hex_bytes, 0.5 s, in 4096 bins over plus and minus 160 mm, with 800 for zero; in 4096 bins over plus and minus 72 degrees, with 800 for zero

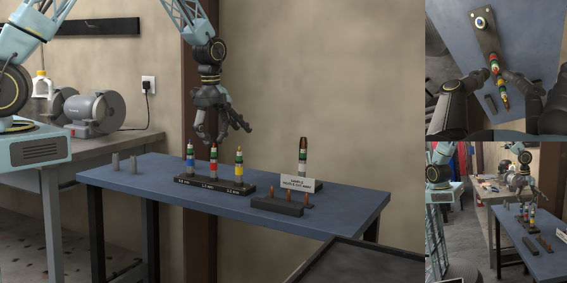R 6 286 1419, 6 100 5, 79 -8 61, 23, tips 0 -24 176, 30 123 159, 0 22 178, -30 123 158. Camera 449, 0 20 98, 100 0 0

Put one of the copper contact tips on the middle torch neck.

4F08F470880B81169BD5780080080080080E7F18008008008008087F3
